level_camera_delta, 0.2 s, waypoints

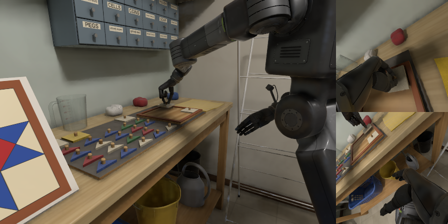R 355 314 863, -71 45 -54, -36 42 83, 96, tips 15 -12 123, 21 106 124, 4 106 125, -13 107 122, -28 104 102. L -12 244 1138, 0 100 0, 96 0 -29, 2, tips 16 -34 124, 16 -58 126, 7 -44 69, -10 -41 61, -21 -40 55. Base. Camera 305, 0 26 97, 100 1 0

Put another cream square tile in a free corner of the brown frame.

R500500500 L501503500500500500498t501495499i501505499m500500500r500500500l500500500 B500500500
